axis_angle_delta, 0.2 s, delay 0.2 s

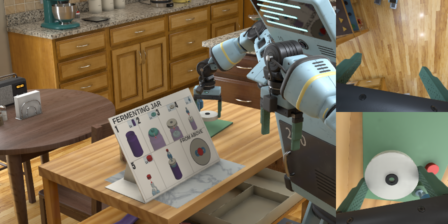R -11 -770 68, 0 0 -100, 76 -65 0, 91. L 329 161 354, 0 0 -100, 0 100 0, 110. Base. Camera 1149 1202 886, -42 -85 -33, -89 45 -3

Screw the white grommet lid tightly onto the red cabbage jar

right position: 1.1 0.4 1.3; rotation: 0.02 -0.01 1.00 2.0; gripper: 8.1
left position: 0.0 0.0 0.0
base: 0.0 0.0 0.0
